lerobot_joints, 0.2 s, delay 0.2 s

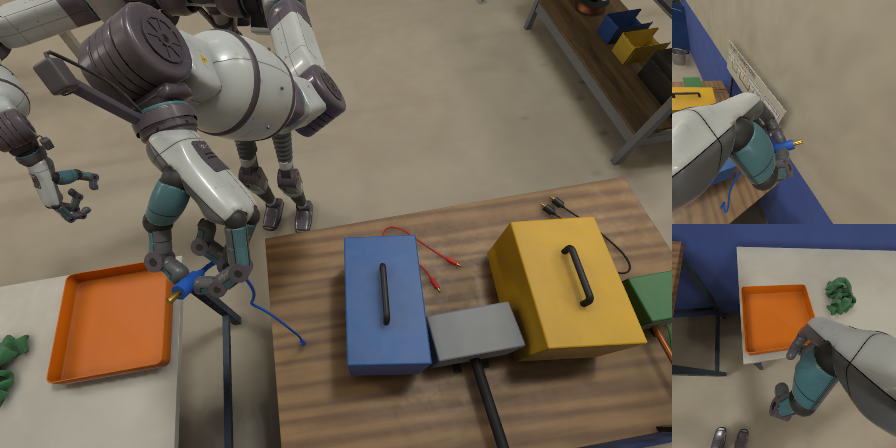R joints 90 67 -83 115 80 -74 70, 590 -265 285, -32 34 -88, 89 -22 -41, 30, tips 24 23 134, 24 93 136, 9 54 93. L joints 98 24 -32 66 12 -98 106, 940 361 765, 77 -19 -60, -13 -98 14, 2, tips 24 -42 133, 27 -71 136, 9 -57 78. Torso joints 560. Base. Camera 1042 558 1148, -46 -12 -88, -14 99 -6
{"right_j1.pos": 89.6, "right_j2.pos": 67.0, "right_j3.pos": -82.6, "right_j4.pos": 115.1, "right_j5.pos": 79.8, "right_j6.pos": -73.6, "right_j7.pos": 69.9, "right_grip.pos": 25, "right_thumb_x.pos": 24.1, "right_thumb_y.pos": 22.9, "right_thumb_z.pos": 133.7, "right_index_x.pos": 24.2, "right_index_y.pos": 92.8, "right_index_z.pos": 136.2, "right_middle_x.pos": 8.6, "right_middle_y.pos": 54.3, "right_middle_z.pos": 92.6, "left_j1.pos": 97.8, "left_j2.pos": 24.1, "left_j3.pos": -31.9, "left_j4.pos": 66.0, "left_j5.pos": 11.7, "left_j6.pos": -98.5, "left_j7.pos": 105.7, "left_grip.pos": 1, "left_thumb_x.pos": 24.0, "left_thumb_y.pos": -41.5, "left_thumb_z.pos": 133.0, "left_index_x.pos": 27.3, "left_index_y.pos": -70.6, "left_index_z.pos": 135.7, "left_middle_x.pos": 8.7, "left_middle_y.pos": -56.5, "left_middle_z.pos": 78.4, "t1.pos": 559.9, "forward.pos": 0.0, "left.pos": 0.0, "turn_left.pos": 0.0}

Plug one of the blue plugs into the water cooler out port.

{"right_j1.pos": 89.6, "right_j2.pos": 67.1, "right_j3.pos": -82.6, "right_j4.pos": 115.1, "right_j5.pos": 79.9, "right_j6.pos": -73.6, "right_j7.pos": 69.9, "right_grip.pos": 25, "right_thumb_x.pos": 24.1, "right_thumb_y.pos": 22.9, "right_thumb_z.pos": 133.7, "right_index_x.pos": 24.2, "right_index_y.pos": 92.8, "right_index_z.pos": 136.2, "right_middle_x.pos": 8.6, "right_middle_y.pos": 54.3, "right_middle_z.pos": 92.6, "left_j1.pos": 97.3, "left_j2.pos": 25.7, "left_j3.pos": -30.7, "left_j4.pos": 66.7, "left_j5.pos": 12.4, "left_j6.pos": -98.1, "left_j7.pos": 104.0, "left_grip.pos": 0, "left_thumb_x.pos": 27.9, "left_thumb_y.pos": -61.9, "left_thumb_z.pos": 122.5, "left_index_x.pos": 30.8, "left_index_y.pos": -52.1, "left_index_z.pos": 124.2, "left_middle_x.pos": 8.7, "left_middle_y.pos": -56.5, "left_middle_z.pos": 78.5, "t1.pos": 559.9, "forward.pos": 0.0, "left.pos": 0.0, "turn_left.pos": 0.0}
